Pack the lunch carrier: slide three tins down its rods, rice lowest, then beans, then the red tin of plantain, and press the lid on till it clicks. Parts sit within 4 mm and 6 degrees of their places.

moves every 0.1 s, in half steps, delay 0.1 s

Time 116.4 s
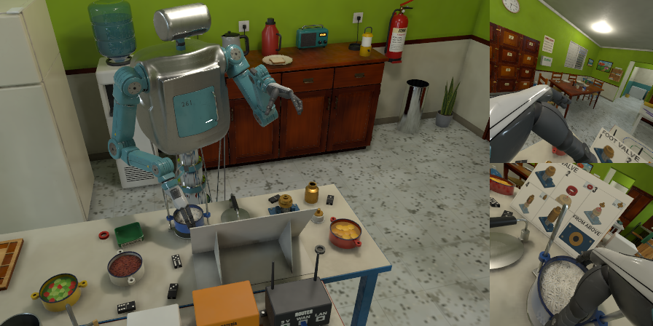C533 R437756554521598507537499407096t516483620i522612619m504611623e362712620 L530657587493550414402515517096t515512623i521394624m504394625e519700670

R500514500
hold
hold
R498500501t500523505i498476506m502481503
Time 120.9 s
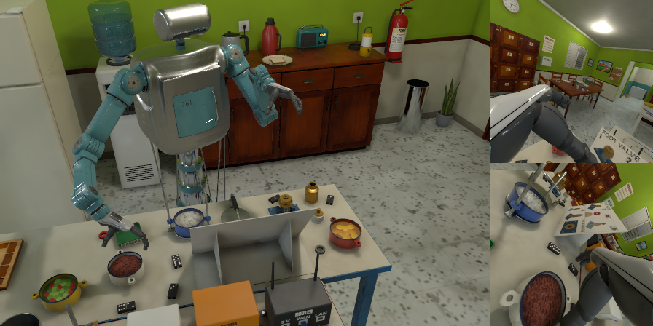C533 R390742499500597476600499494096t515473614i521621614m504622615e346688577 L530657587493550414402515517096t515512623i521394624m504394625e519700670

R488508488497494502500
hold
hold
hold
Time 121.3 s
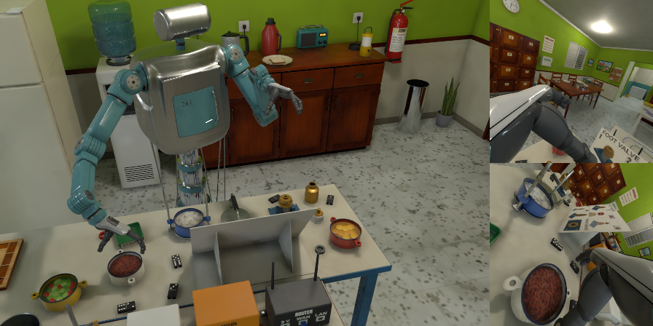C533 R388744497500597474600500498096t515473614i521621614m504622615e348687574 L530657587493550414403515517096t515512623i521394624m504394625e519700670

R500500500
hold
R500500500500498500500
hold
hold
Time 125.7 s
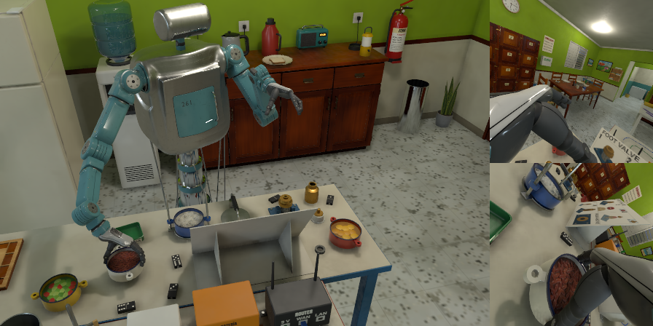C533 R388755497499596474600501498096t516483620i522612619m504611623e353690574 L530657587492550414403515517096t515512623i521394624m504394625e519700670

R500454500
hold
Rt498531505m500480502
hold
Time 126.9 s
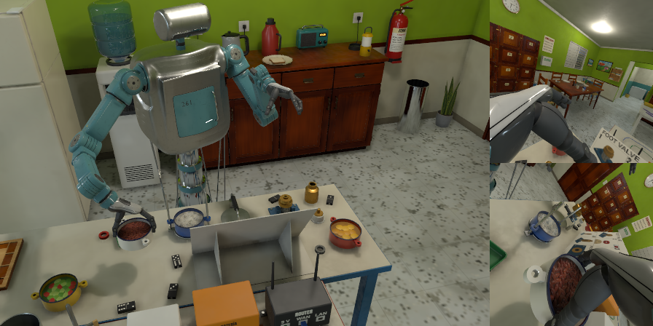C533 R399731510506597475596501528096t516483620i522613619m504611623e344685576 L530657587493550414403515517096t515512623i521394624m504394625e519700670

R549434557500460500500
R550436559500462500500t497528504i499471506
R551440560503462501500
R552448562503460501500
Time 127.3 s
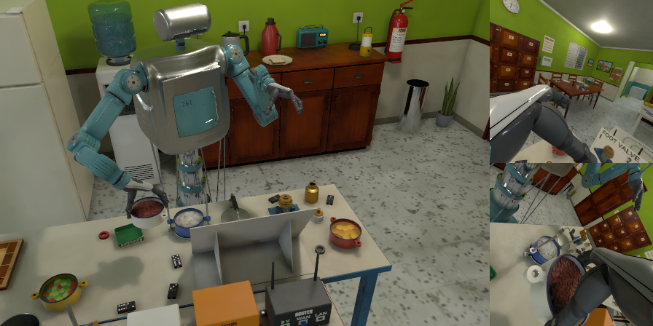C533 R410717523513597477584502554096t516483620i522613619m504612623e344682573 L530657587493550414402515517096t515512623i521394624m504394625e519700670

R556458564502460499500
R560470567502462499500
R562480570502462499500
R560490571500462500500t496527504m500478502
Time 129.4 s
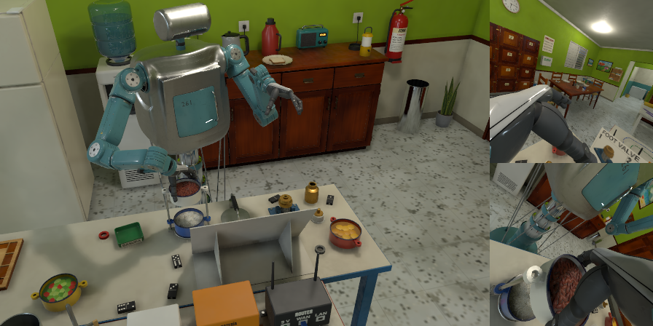C533 R437723554520598491540501592096t515483620i522612619m504611623e362690569 L530657587492550414402515517096t515512623i521394624m504394625e519700670

R500524500
R500532500
R500544500
R500558500
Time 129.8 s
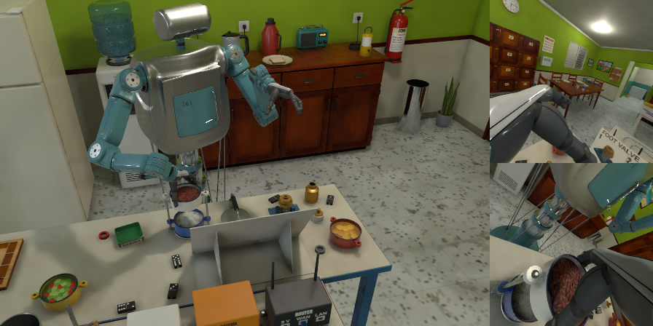C533 R437729554520598490540501592096t516483620i522612619m504611623e362692571 L530657587493550414403515517096t515512623i521394624m504394625e519700670

R501566502
R499558503i498469506
R498544501
R500532500
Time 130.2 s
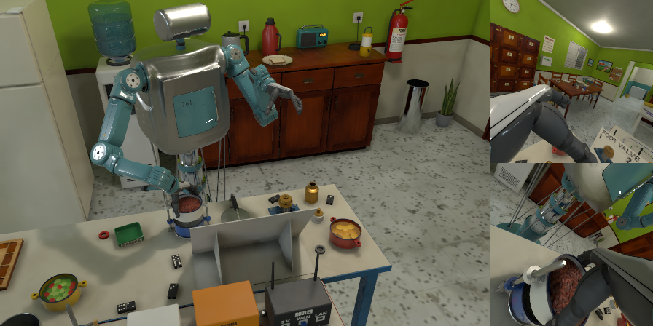C533 R437743554520598491540501592096t516483620i522612619m504611623e363695574 L530657587493550414402514517096t515512623i521394624m504394625e519700670

R500524500
R498512501
hold
hold
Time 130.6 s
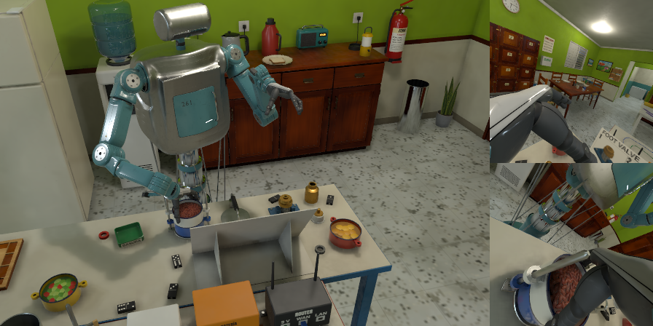C533 R437748554520598490540501592096t516483620i521612619m504611623e364696575 L530657587492550414402515517096t515512623i521394624m504394625e519700670

R500500500t500522505i499477506m501482503
Rt499507502i500492503m500494501
Rt500500499i500501500m500501500
Rt500499499i500501499m500501499
Rt500499499i500500499m500501499
Rt500498499i500500499m500502498
R500498500t499496498i499506496m500507495
Rt499490494i499511492m500510492
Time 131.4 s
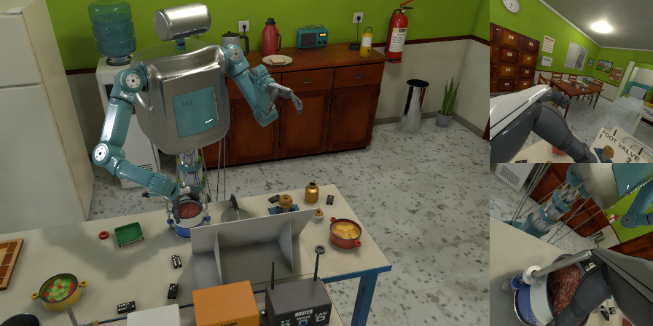C533 R437749554520598490540501592096t516480619i522615617m504614622e364696575 L530657587492550414402515517096t515512623i521394624m504394625e519700670

Rt500492494i499509494m500507494
Rt498496497i500503499m500503498
Rt500500499i500498502
Rt500501500i500496503
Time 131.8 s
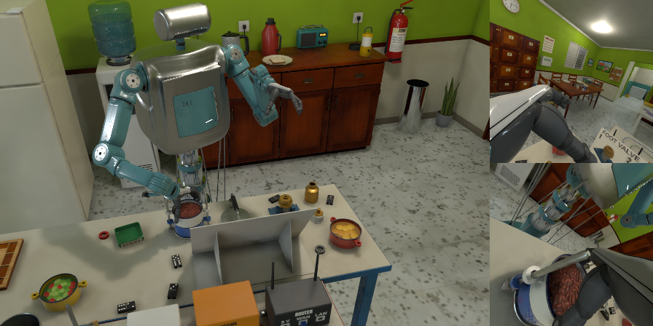C533 R437748554520598490540501592096t515471613i521625611m504623614e364696575 L530657587492550414403515517096t515512623i521394624m504394625e519700670

Rm500499500
Ri500499501
hold
R500496500t500499500i500499501m500499501
R500478500
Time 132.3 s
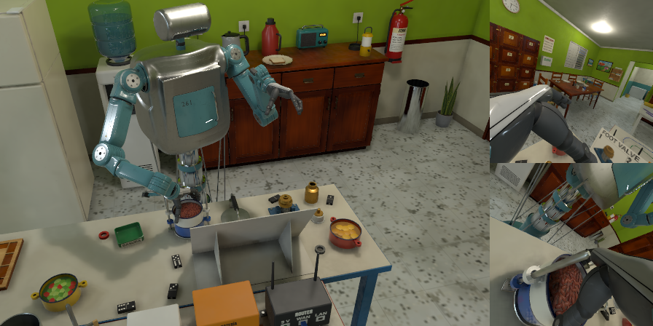C533 R437748554520598490540501592096t515472613i521622614m504622615e364696575 L530657587492550414403515517096t515512623i521394624m504394625e519700670

R500454500t500509505i500492504m500495502
R500428500t500501501i501500500m500499500
R500412500t500508504i500494503m500497501
R500404500t500497498i500504498m500502499
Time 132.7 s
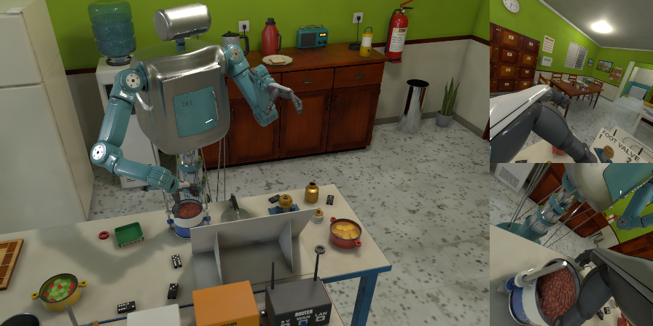C533 R437739554520597490540501592096t515476616i521617616m504619617e363694573 L530657587492550414403515517096t515512623i521394624m504394625e519700670

R500408500
R499420498i500504498
R499438498m500501500
R500466500
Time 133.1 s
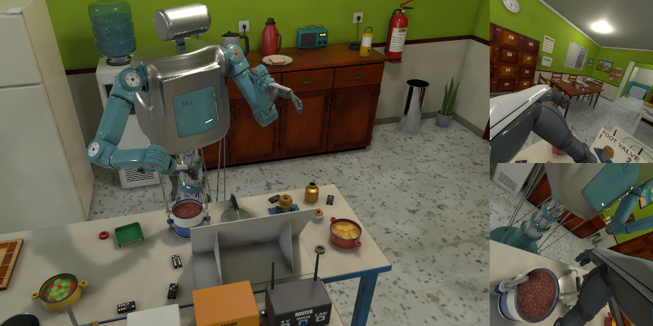C533 R437720554520597490540501591096t515474614i521621615m504621616e362689568 L530657587492550414403515517096t515512623i521394624m504394625e519700670

hold
hold
hold
B500502500
B502506499
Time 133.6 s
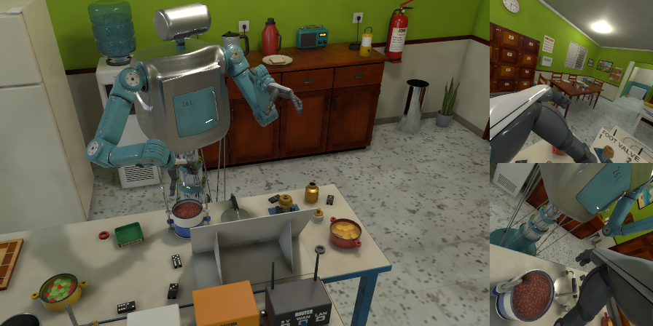C533 R437715554520598490540501592096t515473614i521621615m504621616e362687567 L530657587492550414402515517096t515512623i521394624m504394625e519700670

B505512498
B508518498
B510525497
B513531496
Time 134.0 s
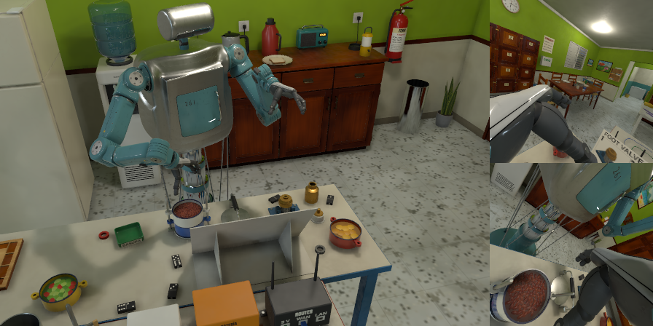C533 R441715555520597490541501591096t515473614i521621615m504621616e367687569 L535657588492550414403515517096t515512623i521394624m504394625e524700670

B515536496
B517541495
B519546494
B521550494
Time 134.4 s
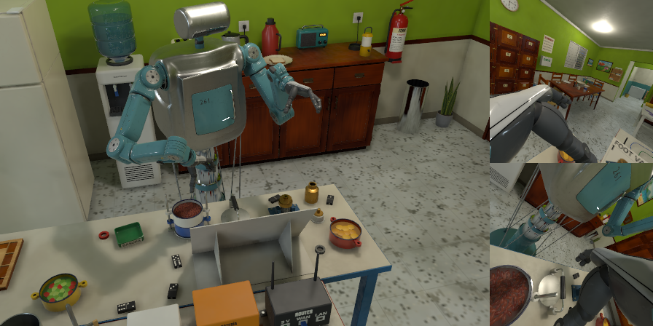C533 R457715559520597490542501591096t515473614i521621615m504621616e382687573 L551657590491550414403515519096t515512623i521394624m504394625e541700673

B522553494
B524556493
B525560493
B526562493
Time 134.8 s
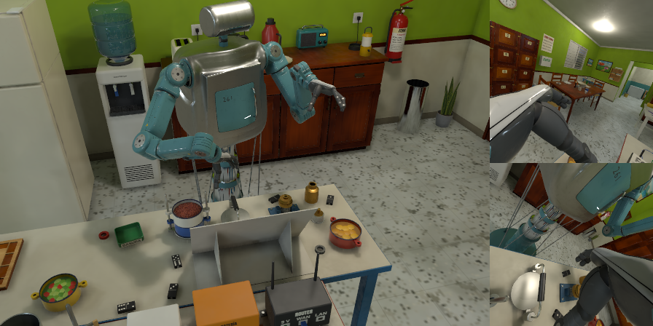C533 R480715564520597490544501590096t515473614i521621615m504621616e406687580 L574657593489550414403515521096t515512623i521394624m504394625e566700676

B526563492
B527564492
B527565492
B527564492
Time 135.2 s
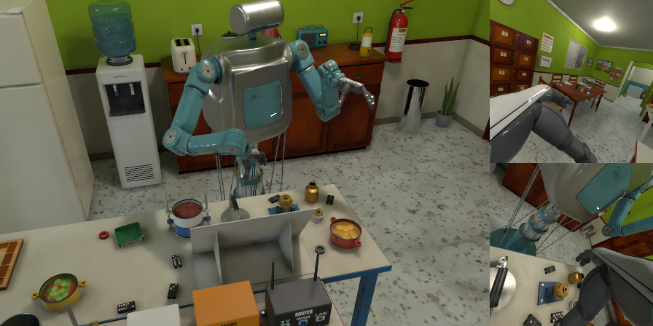C533 R507715570519598489546501589096t515473614i521621615m504621616e434687587 L603657597487550414404515523096t515512623i521394624m504394625e596700680

B526563493
B526562493
B525560493
B524557493
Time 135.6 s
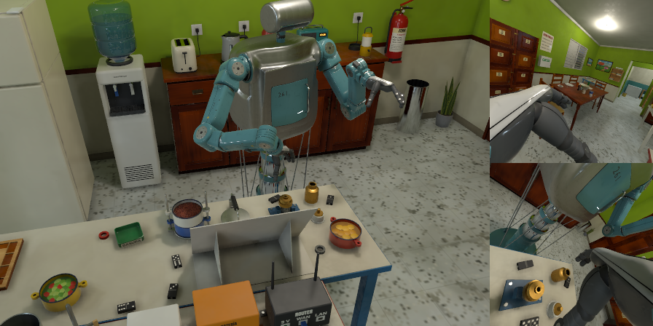C533 R536715575519598489548501588096t515473614i521621615m504621616e462687594 L632657599485550415404515525096t515512623i521394624m504394625e627700683

B522554493
B521550494
B519546495
B517541495
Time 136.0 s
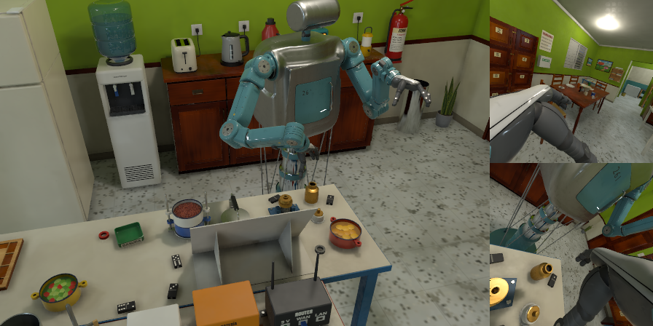C533 R560715578519598488550501587096t515473614i521621615m504621616e487687599 L656657601483550415405514527096t515512623i521394624m504394625e653700685

B515536495
B513531496
B511525497
B508519498
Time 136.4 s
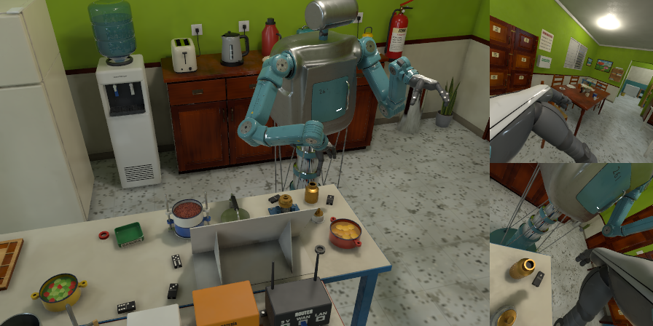C533 R576715581519598488551501586096t515473614i521621615m504621616e504687603 L673657602482550415405514529096t515512623i521394624m504394625e671700685

B505513499
B502507499
hold
hold
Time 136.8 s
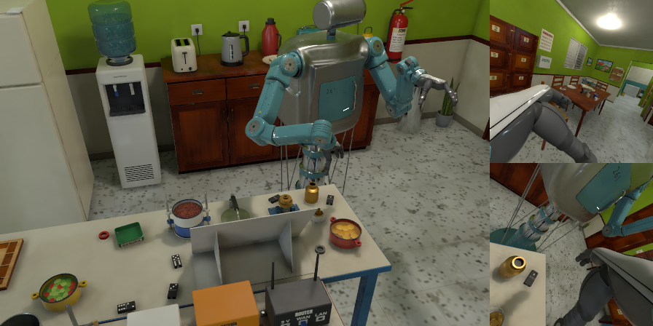C533 R582715581518598488551501586096t515473614i521621615m504621616e510687604 L679657602482550415405514529096t515512623i521394624m504394625e678700686

hold
hold
hold
R502510485499508498500
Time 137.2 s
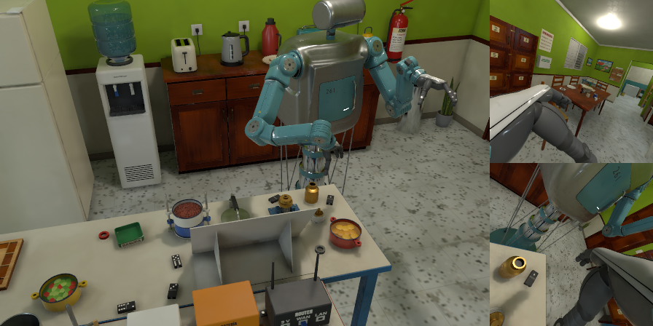C533 R582715581519598488551501586096t515473614i521621615m504621616e510687604 L679657602482550415405515529096t515512623i521394624m504394625e678700686

R505522466497518499500
R510534452496528498500
R513540441495534496500
R513544436495536496500
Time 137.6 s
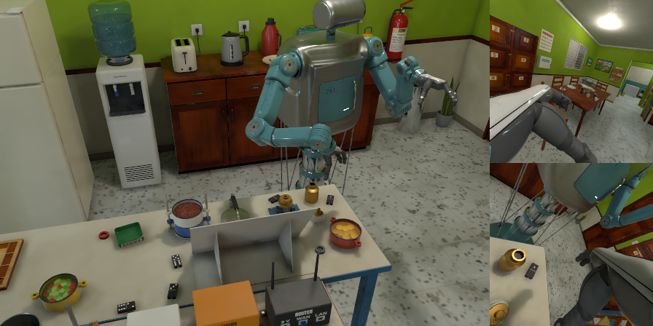C533 R583720575518597484561501579096t515473614i521621615m504621616e510688604 L679657602482550415405515529096t515512623i521394624m504394625e678700686

R511544434495536496500
R513544436495536496500
R514544435493536497500
R514544435493538497500
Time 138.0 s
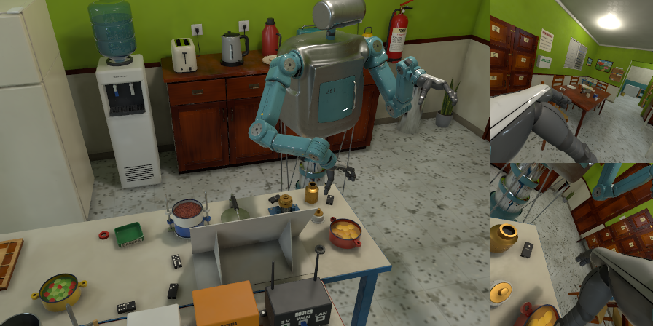C533 R586729561515596478580501560096t515473614i521621615m504621616e514691605 L679657602482550415405515529096t515512623i521394624m504394625e678700686

R513542433493538497500
R513542436493536497500
R512540439493534497500
R510532452495528496500
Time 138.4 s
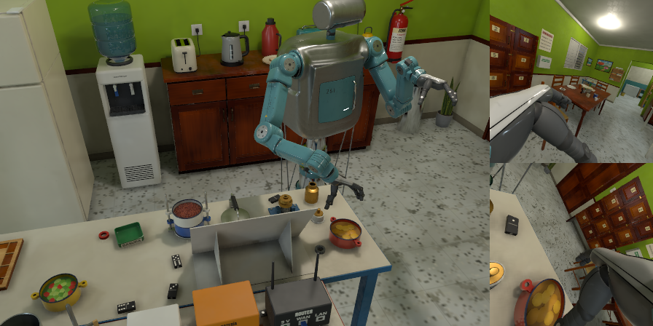C533 R588738547510595471593501536096t515473614i521621615m504621616e520693605 L679657602482550415405515529096t515512623i521394624m504394625e678700686

R509522464496520498500
R505514478496512498500
R503508486497506499500
hold
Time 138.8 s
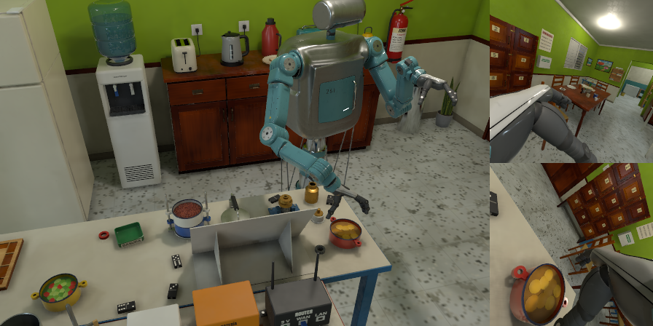C533 R590744538507594467598500521096t515473614i521621615m504621616e525694605 L679657602482550415405515529096t515512623i521394624m504394625e678700686

R501500497500502500500
hold
hold
hold
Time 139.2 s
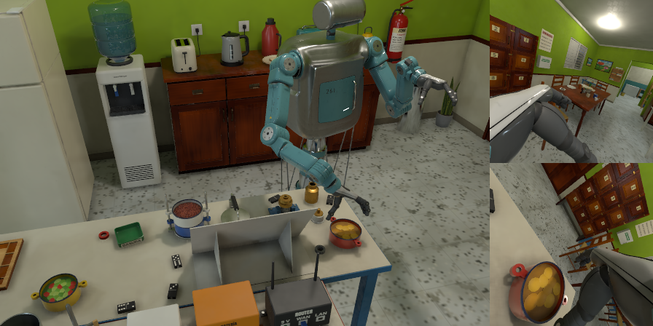C533 R590744537507594467598500520096t515473614i521621615m504621616e525694604 L679657602482550415405515529096t515512623i521394624m504394625e678700686

R500520500
R500540500
R500554500499500498500
R500556500
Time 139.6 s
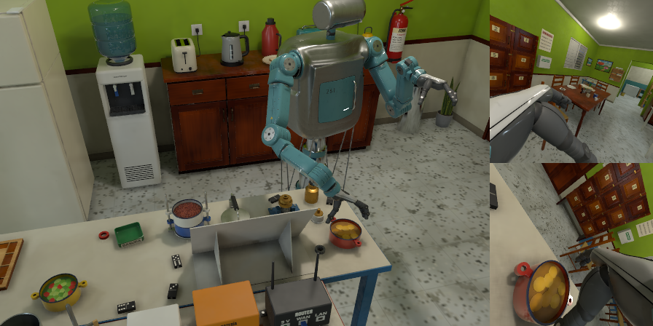C533 R590750537507594467598500520096t515473614i521621615m504621616e526694605 L679657602482550415405515529096t515512623i521394624m504394625e678700686

R498552501
R500542500
R500534500
R500526500
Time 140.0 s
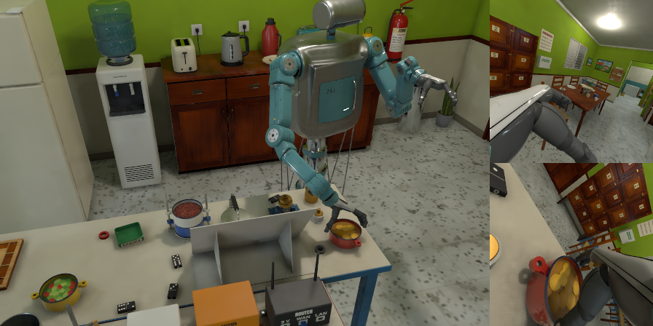C533 R590760538507594466598499520096t515473614i521621615m504621616e531696606 L679657602482550415405515529096t515512623i521394624m504394625e678700686

R500514500
hold
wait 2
Rt500504503i500495503m500495503
Rt500505503
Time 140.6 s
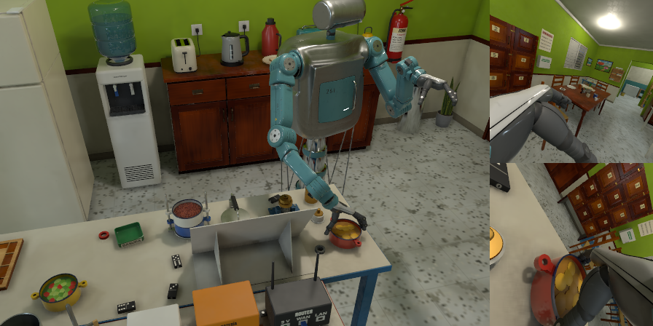C533 R590763538507594466598500519096t515473614i521621615m504621616e532696606 L679657602482550415405515529096t515512623i521394624m504394625e678700686

Ri500496503m500495503
R500502500t500499499i500497502m500496503
Rt500497498i500497502m500496503
Ri500501499m500496503
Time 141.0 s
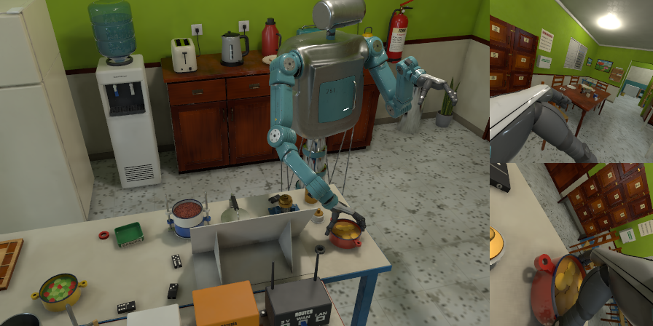C533 R590763538507594466598500519096t515476616i521616618m504615620e532696606 L679657602482550415405515529096t515512623i521394624m504394625e678700686

Rm500496503
Rm500495503
Rt500507503i500496502m500497500
Rt501521508i500486505m500492500
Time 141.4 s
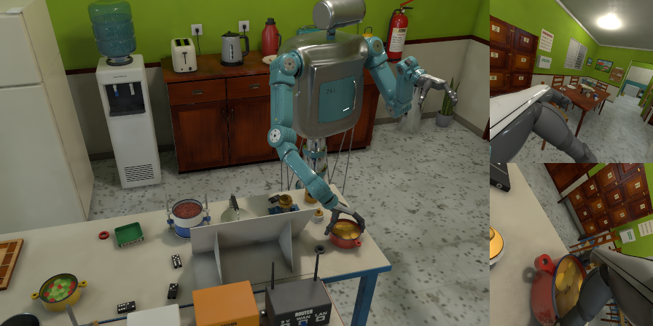C533 R590763538507594466598500520096t515473614i521617617m504612623e533696606 L679657602482550415405515529096t515512623i521394624m504394625e678700686

Rt502535510i499476507m500486501
Rt502535508i499476505m500483501
Rt502535507i499476506m500481502
Rt501536506
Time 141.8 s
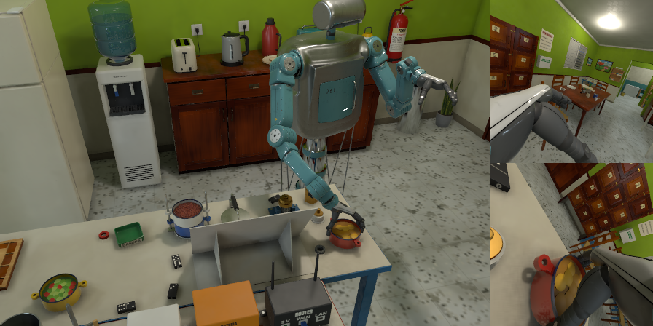C533 R590763537507594466598500520096t515481619i521610620m504610623e533696606 L679657602482550415405515529096t515512623i521394624m504394625e678700686

hold
Rm501482502
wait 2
R500494500t500534505i499476505m501480502
R501482502
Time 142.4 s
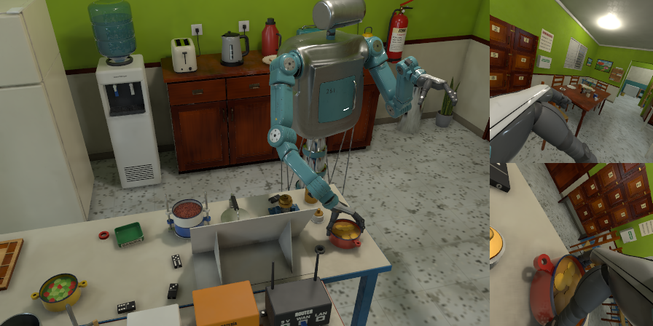C533 R590763537506594466598500519096t516482620i521611620m504610623e533696605 L679657602482550415405515529096t515512623i521394624m504394625e678700686

R500458500
R500436500t497532505i499474506m501479502
R500424500
R500430500500500500500
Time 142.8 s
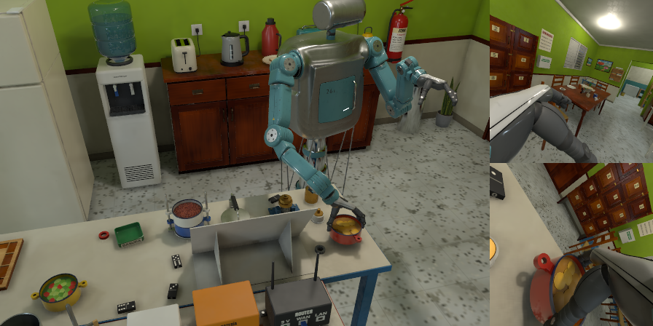C533 R590755538507594466598500519096t517483620i522612619m504611623e528696606 L679657602482550415405515529096t515512623i521394624m504394625e678700686

R500456500
Rt496531504m501477502
hold
hold
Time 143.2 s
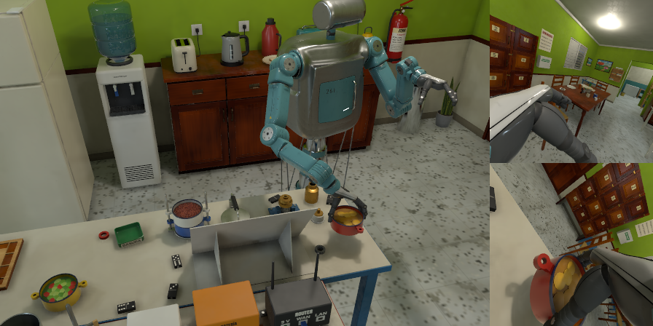C533 R590746538507594466598500519096t517483621i522612619m504611623e525694605 L679657602482550415405515529096t515512623i521394624m504394625e678700686

R485476502500510500500t495530504
R467452504500518500500
R448432506500526500500
R440420509500532500500
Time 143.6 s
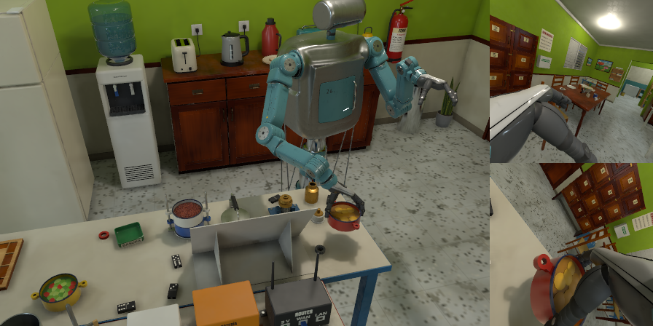C533 R585739538504594466599500510096t516483621i522612619m504611623e520694606 L679657602482550415405514529096t515512623i521394624m504394625e678700686

R435414509500536500500t495528504i498473506m501476502
R432414508500536500500
R427418507502536499500e447484516
R421426509503536501500
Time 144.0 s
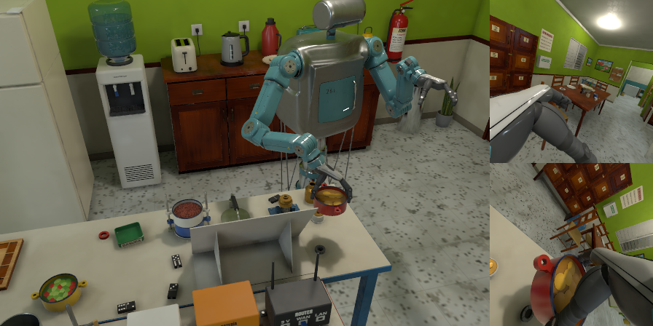C533 R570721540495594466599500484096t515483620i522612619m504611623e506691610 L679657602482550415405514529096t515512623i521394624m504394625e678700686

R412444509501538502500
R403458510500538500500
R397474511500538500500t496527504i498472506m502475502
R394488511501536502500e453492550
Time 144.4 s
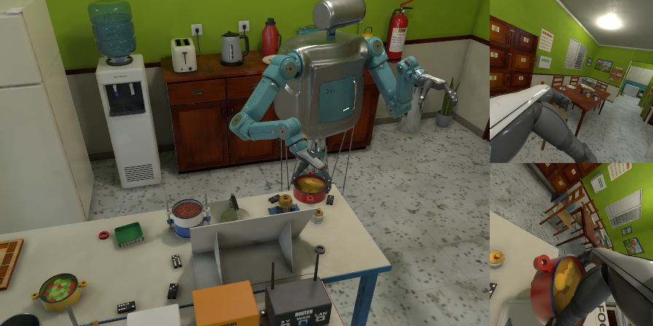C533 R550710542486594469591499457096t515483620i522612619m504611623e494687616 L679657602482550415405514529096t515512623i521394624m504394625e678700686

R394496511501536502500
R392500512501536502500
R391500513501536502500
R390500511501536502500t497526504m501474502
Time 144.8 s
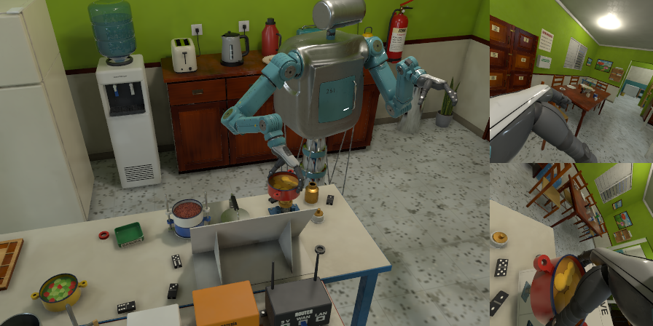C533 R527709545478594474576500435096t515483620i522612620m505611623e484686627 L679657602482550415405514529096t515512623i521394624m504394625e678700686

R391500510501536502500
R391500510502536499500
R390500511501538502500
R390502511501538502500
